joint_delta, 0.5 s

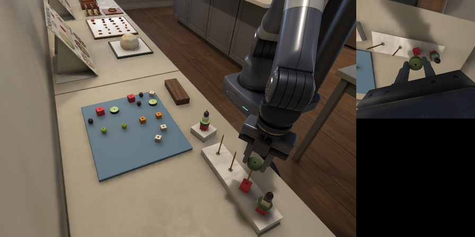R joints -48 38 87 0 55 19, 371 340 146, 0 -1 -100, -47 88 0, 35. Torso joints 530. Base. Camera 714 554 590, -35 -66 -66, -90 43 5

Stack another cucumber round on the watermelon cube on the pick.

R502511503502484497497
